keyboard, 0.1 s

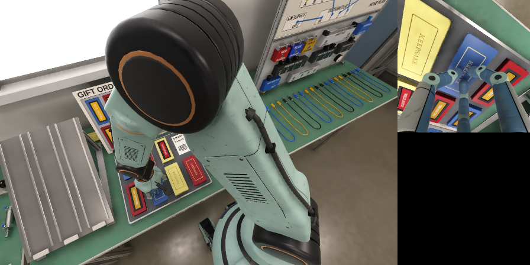R -174 652 181, 0 100 1, -89 0 -45, 15, tips 0 -12 147, 14 8 147, -16 9 147. Base. Head -28 56. Camera 1516, 0 83 56, 100 0 0

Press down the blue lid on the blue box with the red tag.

> a1 f1 x10 thumb 0 2 0 index -1 -1 0 middle 1 -1 0
